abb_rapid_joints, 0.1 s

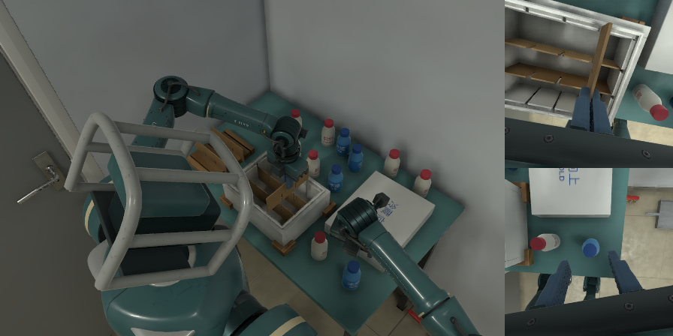R joints 83 45 -79 125 -105 91 -118, 408 -134 993, 25 7 -97, 27 -96 0, 52. L joints 100 36 -108 101 -84 77 -117, 458 146 944, 0 0 -100, 0 -100 0, 2. Torso joints 406. Base. Camera -46 -377 1883, 39 52 -76, 73 -68 -9
T_ROB_R: MoveAbsJ [82.5,45.4,-79.1,125.1,-104.7,90.8,-117.8], vmax, fine, tool0;
T_ROB_R: g_MoveTo 52.5;
T_ROB_L: MoveAbsJ [100.2,36.1,-108.4,101.2,-84.2,76.6,-116.8], vmax, fine, tool0;
T_ROB_L: g_MoveTo 1.7;
Set_torso [406.0];
Set_base [0.0,0.0,0.0];

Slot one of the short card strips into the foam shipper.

T_ROB_L: MoveAbsJ [99.7,36.1,-108.7,100.8,-84.7,76.1,-117.0], vmax, fine, tool0;
T_ROB_L: g_MoveTo 0.4;
Set_base [-0.1,0.2,0.0];
